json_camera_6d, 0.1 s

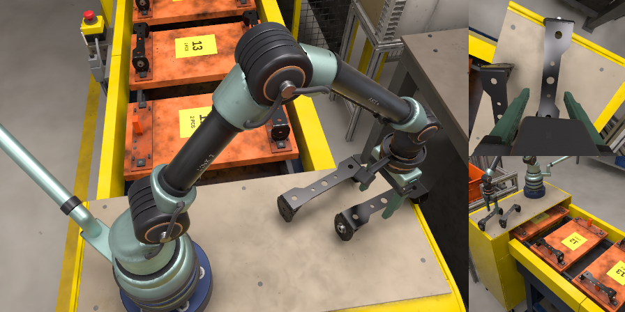R 285 87 739, 4 59 81, 45 71 -54, 60. Camera 849, -4 -59 -81
{"arm": {"position": [0.285, 0.087, 0.739], "rotation": [0.894, -0.381, 0.234, 0.445, 0.712, -0.542], "gripper": 0.060}}

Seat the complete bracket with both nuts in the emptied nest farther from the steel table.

{"arm": {"position": [0.284, 0.090, 0.743], "rotation": [0.894, -0.383, 0.231, 0.445, 0.711, -0.543], "gripper": 0.060}}
